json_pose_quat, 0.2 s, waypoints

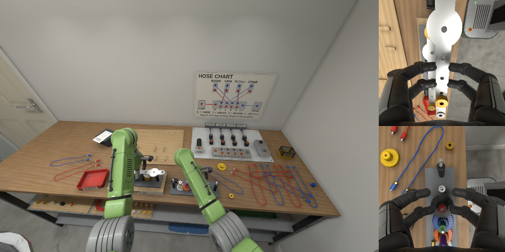R 482 -67 69, -2 -44 -90, -100 4 0, 36, tips 19 -27 131, 18 26 131, -18 22 128, -18 -22 128. L 484 271 158, 0 0 -100, -100 -1 0, 18, tips 18 18 129, 18 -16 130, -18 -16 130, -18 17 130. Base. Camera 120 4 778, 77 3 -63, 3 -100 0
{"right": {"position": [0.482, -0.067, 0.069], "rotation": [0.161, 0.674, -0.704, 0.155], "gripper": 0.036, "thumb": [0.019, -0.027, 0.131], "index": [0.018, 0.026, 0.131], "middle": [-0.018, 0.022, 0.128], "ring": [-0.018, -0.022, 0.128]}, "left": {"position": [0.484, 0.271, 0.158], "rotation": [0.001, -0.711, 0.703, 0.000], "gripper": 0.018, "thumb": [0.018, 0.018, 0.129], "index": [0.018, -0.016, 0.130], "middle": [-0.018, -0.016, 0.130], "ring": [-0.018, 0.017, 0.130]}, "base": [0.000, 0.000, 0.000]}

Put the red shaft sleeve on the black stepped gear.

{"right": {"position": [0.482, -0.067, 0.070], "gripper": 0.047, "thumb": [0.019, -0.031, 0.131], "index": [0.018, 0.031, 0.131], "middle": [-0.018, 0.032, 0.130], "ring": [-0.018, -0.032, 0.130]}, "left": {"position": [0.483, 0.271, 0.158], "gripper": 0.003, "thumb": [0.018, 0.005, 0.122], "index": [0.011, 0.005, 0.117], "middle": [-0.025, 0.005, 0.117], "ring": [-0.025, -0.004, 0.118]}}
